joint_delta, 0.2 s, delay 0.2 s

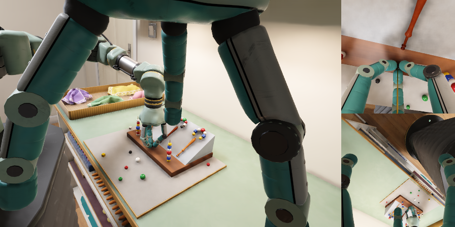R joints 120 42 -78 123 -99 129 96, 330 -170 360, 0 0 -100, -57 82 0, 142, tips 0 -82 147, 71 41 147, -71 41 147. L joints 89 60 -105 111 -123 91 0, 440 326 48, 0 0 -100, 91 -42 0, 6, tips 0 11 146, 10 -5 146, -10 -6 146. Torso joints 332. Base. Camera 299 -282 448, 29 87 -41, 95 -29 7

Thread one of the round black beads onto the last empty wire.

L500500500500500500500498 B500500500
